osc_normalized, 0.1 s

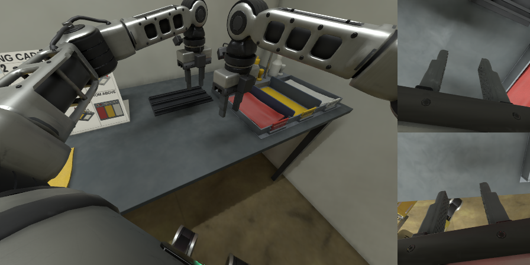R 456 91 971, 0 0 -100, 85 -52 -1, 44. L 561 258 970, 0 0 -100, 85 -53 0, 44. Base. Head 25 46. Camera 113 34 1217, 63 29 -72, 42 -91 0

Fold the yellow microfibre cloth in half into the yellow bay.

[0.000, 0.000, 0.000, 0.000, 0.000, 0.000, 0.19, 0.000, 0.000, 0.000, 0.000, 0.000, 0.000, 0.21, 0.000, 0.000, 0.102, 0.000, 0.000]
